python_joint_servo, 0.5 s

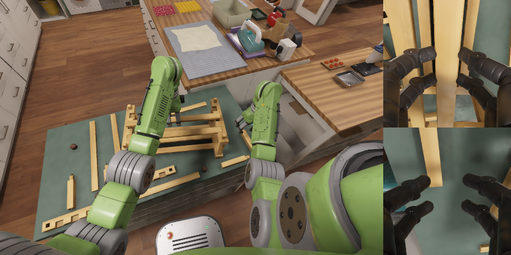R joints 24 1 43 63 135 134 12, 507 -362 90, 5 7 -100, -10 99 6, 36, tips 18 -26 146, 18 26 147, -18 26 147, -18 -26 146. L joints -25 13 61 39 120 148 -40, 539 -21 208, 0 0 -100, 100 -8 0, 21, tips 18 18 146, 18 -19 146, -18 -19 146, -18 18 146. Torso joints 763. Base. Camera 103 -15 797, 54 -10 -84, -19 -98 0
right.servo_j([0.413, 0.020, 0.757, 1.093, 2.355, 2.344, 0.212])
right.gripper.move(0.036)
right.move_thumb(0.018, -0.026, 0.146)
right.move_index(0.018, 0.026, 0.147)
right.move_middle(-0.018, 0.026, 0.147)
right.move_ring(-0.018, -0.026, 0.146)
left.servo_j([-0.445, 0.225, 1.064, 0.686, 2.086, 2.590, -0.692])
left.gripper.move(0.021)
left.move_thumb(0.018, 0.018, 0.146)
left.move_index(0.018, -0.019, 0.146)
left.move_middle(-0.018, -0.019, 0.146)
left.move_ring(-0.018, 0.018, 0.146)
torso.move(0.763)
base.move(0.000, 0.000, 0.000)

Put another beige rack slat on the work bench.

right.servo_j([0.412, 0.018, 0.758, 1.094, 2.355, 2.345, 0.213])
left.servo_j([-0.409, 0.203, 1.136, 0.642, 2.059, 2.624, -0.782])
left.gripper.move(0.007)
left.move_thumb(0.018, -0.010, 0.131)
left.move_index(0.018, 0.021, 0.122)
left.move_middle(-0.018, 0.022, 0.122)
left.move_ring(-0.018, -0.023, 0.122)
